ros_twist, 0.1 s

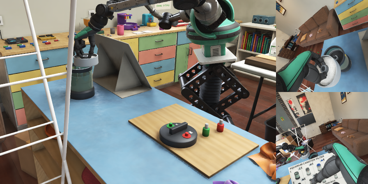R 521 -67 393, -14 85 -51, 97 22 12, 96, tips 15 -12 123, 21 106 124, 4 106 125, -13 107 122, -28 104 102. L 619 348 220, 1 6 -100, -97 23 1, 20, tips 15 -29 124, 24 -65 125, 5 -64 125, -10 -43 56, -22 -42 51. Base. Camera 309 1463 526, 6 -92 -39, -100 -7 1

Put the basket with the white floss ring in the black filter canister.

right_twist: {linear: {x: 0.000, y: 0.000, z: 0.000}, angular: {x: 0.00, y: 0.00, z: 0.00}}
right_gripper: {position: 0.096}
right_thumb: {thumb_x: 0.000, thumb_y: 0.000, thumb_z: 0.000}
right_index: {index_x: 0.000, index_y: 0.000, index_z: 0.000}
right_middle: {middle_x: 0.000, middle_y: 0.000, middle_z: 0.000}
right_ring: {ring_x: 0.000, ring_y: 0.000, ring_z: 0.000}
right_little: {little_x: 0.000, little_y: 0.000, little_z: 0.000}
left_twist: {linear: {x: 0.113, y: -0.141, z: -0.020}, angular: {x: -0.01, y: -0.04, z: -0.20}}
left_gripper: {position: 0.005}
left_thumb: {thumb_x: 0.000, thumb_y: 0.000, thumb_z: 0.000}
left_index: {index_x: 0.000, index_y: 0.000, index_z: 0.000}
left_middle: {middle_x: 0.000, middle_y: 0.000, middle_z: 0.000}
left_ring: {ring_x: 0.000, ring_y: 0.000, ring_z: 0.000}
left_little: {little_x: 0.000, little_y: 0.000, little_z: 0.000}
cmd_vel: {linear: {x: 0.000, y: 0.000}, angular: {z: 0.00}}
